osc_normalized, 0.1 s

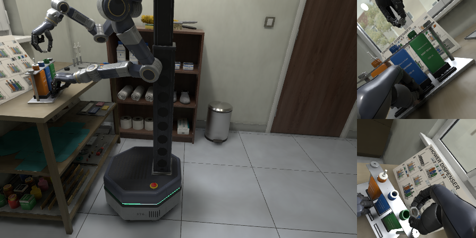R 508 -29 980, 0 0 -100, 82 57 0, 22, tips 15 28 124, 24 64 126, 6 65 125, -10 40 62, -21 39 56. L 438 51 790, 58 -2 -82, -82 2 -58, 0, tips 12 -48 121, 21 -48 125, 4 -53 127, -12 -47 121, -28 -49 110. Base. Camera -144 1173 1199, -5 -89 -45, -100 3 5

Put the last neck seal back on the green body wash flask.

[0.001, 0.001, -0.063, 0.012, -0.015, 0.000, 0.86, 0.000, 0.000, 0.000, 0.000, 0.000, 0.000, 0.000, 0.000, 0.000, 0.000, 0.000, 0.000, 0.000, 0.000, 0.000, 0.000, 0.000, 0.000, 0.000, 0.000, 0.000, 1.00, 0.000, 0.000, 0.000, 0.000, 0.000, 0.000, 0.000, 0.000, 0.000, 0.000, 0.000, 0.000, 0.000, 0.000, 0.000, 0.000, 0.000, 0.000]
